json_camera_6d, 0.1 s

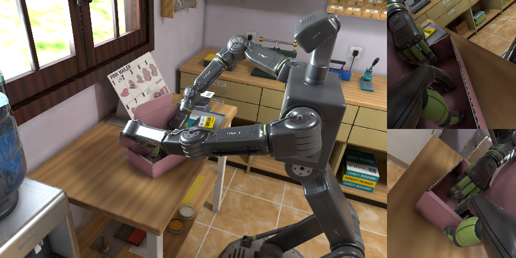R -67 57 1420, -8 87 49, -56 37 -74, 4, tips 16 39 124, 20 58 125, 4 57 124, -12 55 122, -27 55 109. L -134 137 1316, 10 89 45, -56 42 -71, 50, tips 15 -15 125, 21 -79 126, 4 -79 125, -13 -80 122, -27 -82 109. Base. Camera 1644, 5 -85 -52
{"right": {"position": [-0.067, 0.057, 1.420], "rotation": [0.822, 0.335, -0.460, -0.563, 0.366, -0.741], "gripper": 0.004, "thumb": [0.016, 0.039, 0.124], "index": [0.020, 0.058, 0.125], "middle": [0.004, 0.057, 0.124], "ring": [-0.012, 0.055, 0.122], "little": [-0.027, 0.055, 0.109]}, "left": {"position": [-0.134, 0.137, 1.316], "rotation": [0.824, 0.176, -0.538, -0.557, 0.424, -0.714], "gripper": 0.050, "thumb": [0.015, -0.015, 0.125], "index": [0.021, -0.079, 0.126], "middle": [0.004, -0.079, 0.125], "ring": [-0.013, -0.080, 0.122], "little": [-0.027, -0.082, 0.109]}, "base": [0.000, 0.000, 0.000]}

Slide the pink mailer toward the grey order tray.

{"right": {"position": [-0.069, 0.057, 1.421], "rotation": [0.856, 0.309, -0.416, -0.512, 0.385, -0.768], "gripper": 0.000, "thumb": [0.015, 0.061, 0.115], "index": [0.020, 0.043, 0.120], "middle": [0.004, 0.052, 0.122], "ring": [-0.012, 0.050, 0.119], "little": [-0.027, 0.055, 0.109]}, "left": {"position": [-0.125, 0.137, 1.312], "rotation": [0.860, 0.149, -0.488, -0.498, 0.453, -0.739], "gripper": 0.050, "thumb": [0.016, -0.014, 0.125], "index": [0.021, -0.079, 0.126], "middle": [0.004, -0.079, 0.125], "ring": [-0.013, -0.080, 0.122], "little": [-0.027, -0.083, 0.109]}, "base": [0.000, 0.000, 0.000]}
